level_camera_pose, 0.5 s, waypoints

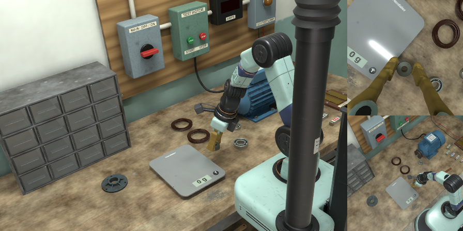R 59 680 968, -30 94 18, 50 -1 87, 30. Camera 758, -5 50 86, 99 11 0
R515670492470594518550499587030

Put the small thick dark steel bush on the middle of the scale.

R491676482466593512534500594000
